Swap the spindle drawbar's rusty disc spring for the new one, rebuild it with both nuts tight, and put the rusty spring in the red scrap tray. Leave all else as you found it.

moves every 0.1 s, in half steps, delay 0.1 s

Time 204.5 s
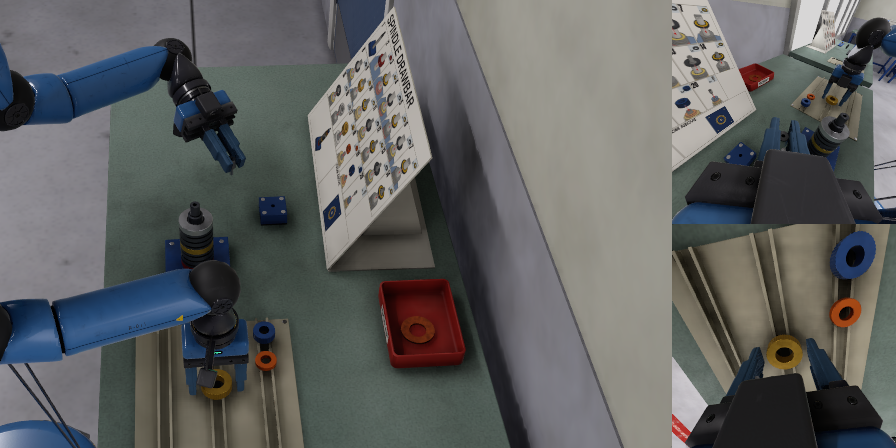C546 R472824476499600500599501514058e400753445 L474789565553534423418500443014e384753558

R500500500500500500490
R500500500500500500490
R500500500500500500490
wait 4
R500496500
R500490500
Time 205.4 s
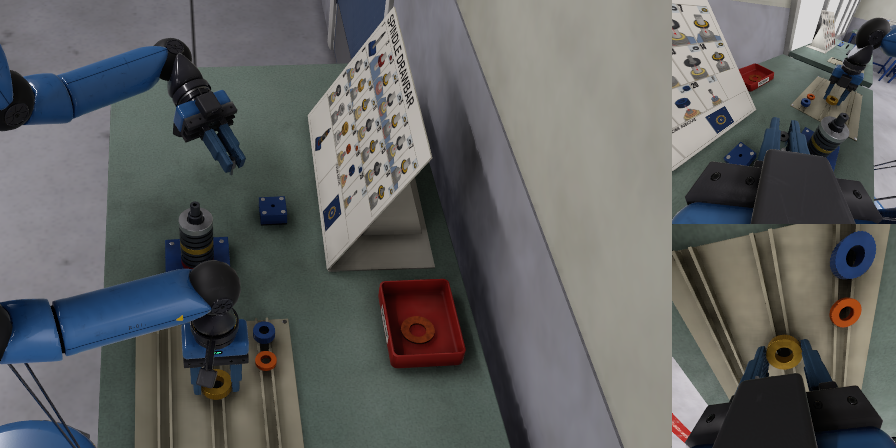C546 R472824476499600500599501514047e400753445 L474788565553534423418500443014e384753558

R498474501500492500500
R498462501500482500500
R500458500500478500500
R500462500500478500500
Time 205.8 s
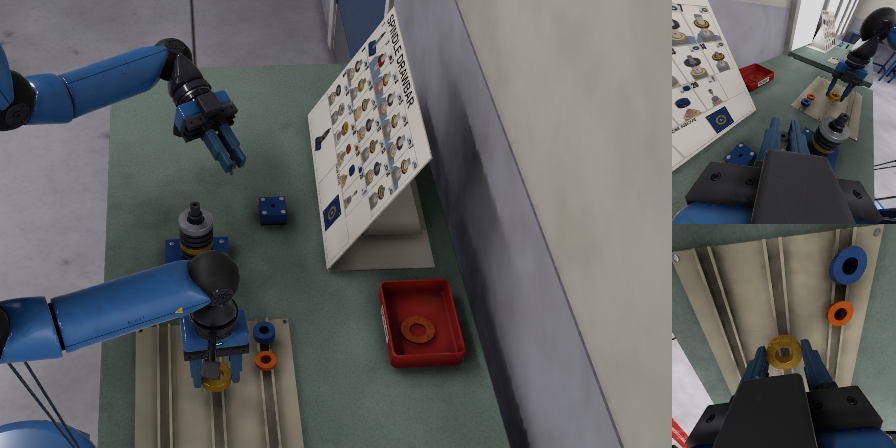C546 R472818477500600500597500522047e399754444 L474789565553534423418500443014e384753558

R500466503500478500500
R498468507500478500500
R498468510500476500500
R498468513500476500500
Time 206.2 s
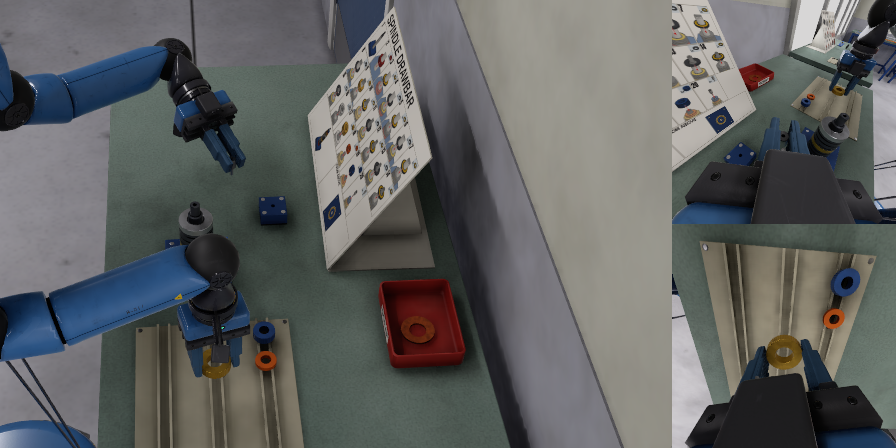C546 R472810477500600500592500539047e399754445 L474789565553534423418500443014e384753558

R496466517500474500500
R494466524500472500500
R494468529500470500500
R492468533500470500500
